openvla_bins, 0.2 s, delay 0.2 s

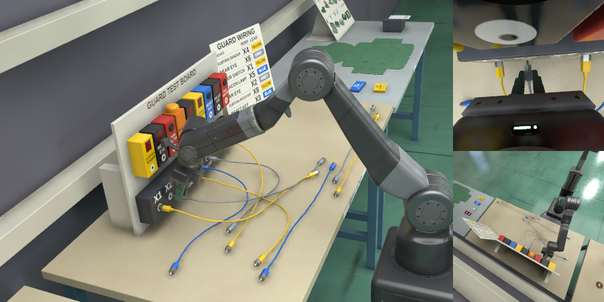R -133 128 1579, -23 78 58, 41 -46 79, 15. Base. Camera 914, -10 -88 -46

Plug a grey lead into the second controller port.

123 128 130 128 128 128 1 128 128 128
